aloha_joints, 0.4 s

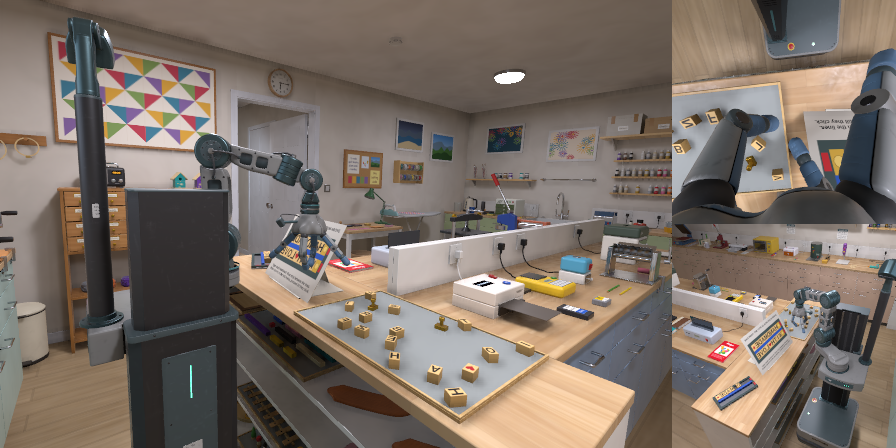R joints 124 -7 -10 122 -1 69 -66, -154 -373 158, 1 1 -100, 63 -78 0, 26, tips 0 -22 158, 124 0 138, 0 23 158, -124 0 138. Torso joints 575. Base. Camera -1026 184 417, 79 -60 -13, -60 -80 3
[2.170, -0.120, -0.182, 2.130, -0.011, 1.202, -1.144, 0.16, 0.000, -0.022, 0.158, 0.124, 0.000, 0.138, 0.000, 0.023, 0.158, -0.124, 0.000, 0.138, 0.575, 0.000, 0.000, 0.000]

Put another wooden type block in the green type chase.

[2.281, -0.016, 0.108, 1.908, 0.011, 1.129, -1.181, 0.17, 0.000, -0.023, 0.158, 0.124, 0.000, 0.138, 0.000, 0.023, 0.157, -0.124, 0.000, 0.138, 0.575, 0.000, 0.000, 0.000]
